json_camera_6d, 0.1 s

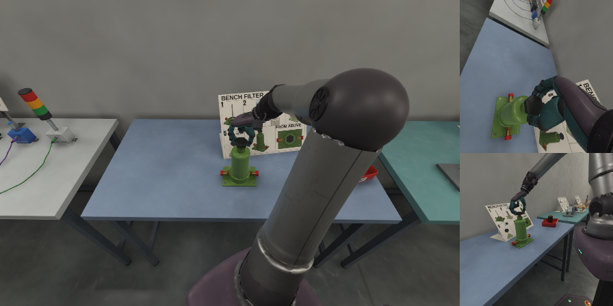R 43 -44 755, 1 69 72, -88 -34 33, 42, tips 13 18 124, 25 75 125, 6 74 125, -10 40 60, -21 39 55. Base. Camera 743, 0 -68 -73
{"arm": {"position": [0.043, -0.044, 0.755], "rotation": [-0.475, 0.640, -0.604, -0.880, -0.340, 0.332], "gripper": 0.042, "thumb": [0.013, 0.018, 0.124], "index": [0.025, 0.075, 0.125], "middle": [0.006, 0.074, 0.125], "ring": [-0.010, 0.040, 0.060], "little": [-0.021, 0.039, 0.055]}, "base": [0.000, 0.000, 0.000]}

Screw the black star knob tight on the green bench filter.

{"arm": {"position": [0.043, -0.043, 0.754], "rotation": [-0.851, 0.384, -0.357, -0.524, -0.618, 0.585], "gripper": 0.027, "thumb": [0.019, 0.056, 0.112], "index": [0.022, 0.054, 0.120], "middle": [0.005, 0.056, 0.119], "ring": [-0.010, 0.041, 0.057], "little": [-0.021, 0.039, 0.053]}, "base": [0.000, 0.000, 0.000]}
